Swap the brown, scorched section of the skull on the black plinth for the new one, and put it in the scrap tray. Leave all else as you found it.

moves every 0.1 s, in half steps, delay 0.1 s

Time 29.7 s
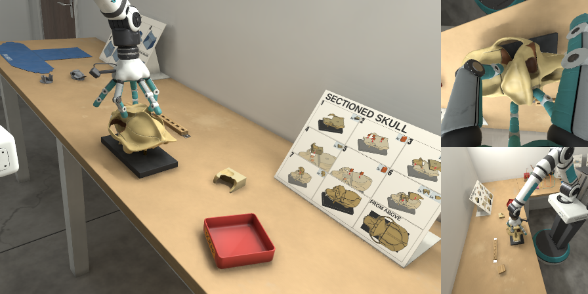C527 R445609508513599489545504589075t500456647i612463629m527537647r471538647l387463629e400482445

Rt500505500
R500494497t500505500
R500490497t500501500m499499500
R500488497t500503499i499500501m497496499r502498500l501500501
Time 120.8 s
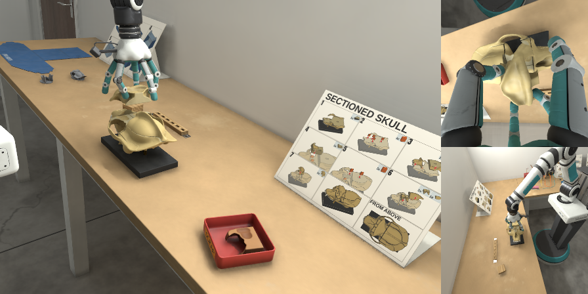C527 R445595509512599490547503588071t500458646i589471645m525535646r473536647l411471645e397479440

R499504496
hold
hold
Rm492496498r510492497
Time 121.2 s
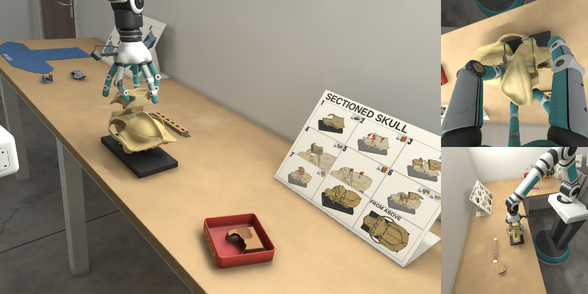C527 R445597509512599490546503589071t500458646i589471645m525535646r473536647l411471645e398479440

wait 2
R500508497
R500518497502498499500
R500524497
R499522496502498499500
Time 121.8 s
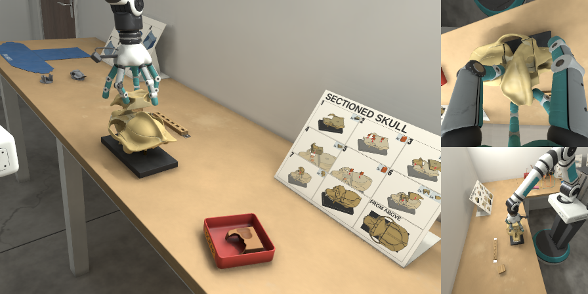C527 R445600509512599491545503589071t500458646i589471645m525535646r473536647l411471645e398480441

R501518494
R502512493
R504510495
R504510495
